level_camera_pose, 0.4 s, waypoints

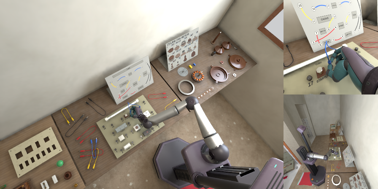R 18 1275 388, -65 76 7, 13 2 99, 2, tips 18 33 107, 20 55 108, 6 45 63, -10 43 56, -22 42 50. Base. Camera 1323, 8 91 40, 100 -9 0
R504819347435576507513502599002t500500500i500500500m500500500r500500500l500500500 B500500500

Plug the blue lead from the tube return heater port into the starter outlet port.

R505819347435576507513502599000t500504497i501492495
